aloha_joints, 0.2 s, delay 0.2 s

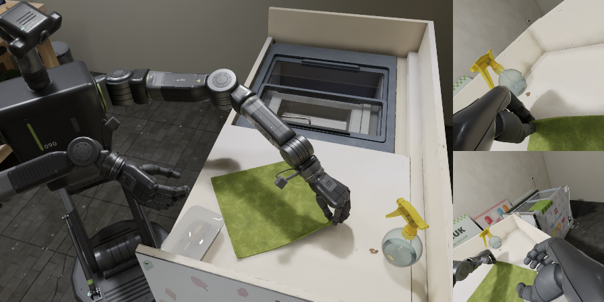R joints 102 6 -84 91 -127 50 -54, 488 234 235, 1 85 -53, 100 -3 -3, 33, tips 15 23 124, 21 71 125, 4 71 125, -13 71 122, -27 74 109. L joints 98 57 -112 49 87 -29 20, 650 599 30, 24 8 -97, -91 -33 -26, 0, tips 12 -39 125, 17 -51 126, 4 -50 126, -13 -47 122, -28 -49 109. Torso joints 319. Camera 1079 105 919, -65 28 -70, 45 89 -5
[1.704, 0.998, -1.952, 0.857, 1.527, -0.510, 0.357, 0.00, 0.012, -0.039, 0.125, 0.017, -0.051, 0.126, 0.004, -0.050, 0.126, -0.013, -0.047, 0.122, -0.028, -0.049, 0.109, 1.773, 0.102, -1.463, 1.587, -2.220, 0.876, -0.948, 0.35, 0.015, 0.023, 0.124, 0.021, 0.071, 0.125, 0.004, 0.071, 0.125, -0.013, 0.071, 0.122, -0.027, 0.074, 0.109, 0.319]

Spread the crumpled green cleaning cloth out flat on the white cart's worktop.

[1.704, 0.998, -1.952, 0.857, 1.526, -0.510, 0.357, 0.00, 0.018, -0.064, 0.115, 0.020, -0.035, 0.119, 0.005, -0.043, 0.122, -0.013, -0.047, 0.122, -0.028, -0.049, 0.109, 1.772, 0.101, -1.463, 1.582, -2.219, 0.873, -0.952, 0.35, 0.015, 0.022, 0.124, 0.021, 0.071, 0.125, 0.004, 0.071, 0.125, -0.013, 0.071, 0.122, -0.028, 0.074, 0.109, 0.319]
